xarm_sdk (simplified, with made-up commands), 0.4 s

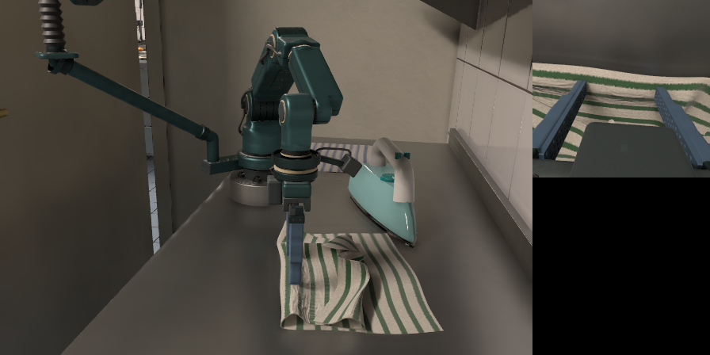R 332 -157 26, 0 0 -100, -84 54 0, 79. Camera 867 -557 379, -80 52 -31, 55 84 0
arm.set_servo_cartesian([332.2, -157.1, 25.8, 179.8, 0.0, -122.7])
arm.set_gripper_position(836)

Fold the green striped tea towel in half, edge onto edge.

arm.set_servo_cartesian([319.3, -169.7, 13.9, 179.8, 0.0, -118.8])
